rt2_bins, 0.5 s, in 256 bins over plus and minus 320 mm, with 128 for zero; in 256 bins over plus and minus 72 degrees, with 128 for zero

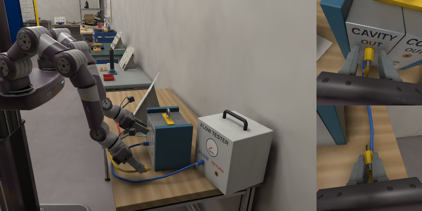R 563 -331 62, 71 -9 -70, 17 -94 29, 17. L 573 -118 134, 81 15 -57, 18 -98 0, 42. Base. Camera 593 -1189 674, 4 93 -37, 100 -3 2

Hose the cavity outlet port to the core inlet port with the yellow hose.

0 128 128 128 128 128 128 254 121 127 139 128 128 128 140 128 128 128
